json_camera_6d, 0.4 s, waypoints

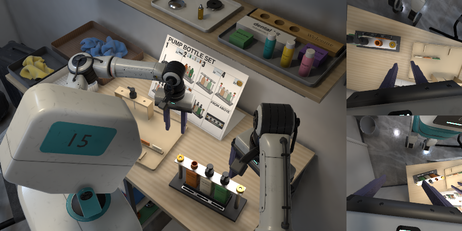R 184 181 850, 1 67 75, -54 -62 57, 128. L 9 44 1324, 2 67 74, -96 -20 21, 46. Base. Camera 1226, -1 -67 -74
{"right": {"position": [0.184, 0.181, 0.850], "rotation": [-0.841, 0.411, -0.352, -0.541, -0.622, 0.566], "gripper": 0.128}, "left": {"position": [0.009, 0.044, 1.324], "rotation": [-0.294, 0.713, -0.637, -0.956, -0.205, 0.212], "gripper": 0.046}, "base": [0.000, 0.000, 0.000]}

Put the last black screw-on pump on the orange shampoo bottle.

{"right": {"position": [0.184, 0.181, 0.850], "rotation": [-0.841, 0.412, -0.352, -0.541, -0.621, 0.567], "gripper": 0.128}, "left": {"position": [-0.070, -0.015, 1.400], "rotation": [0.181, 0.731, -0.658, -0.983, 0.142, -0.113], "gripper": 0.052}, "base": [0.000, 0.000, 0.000]}
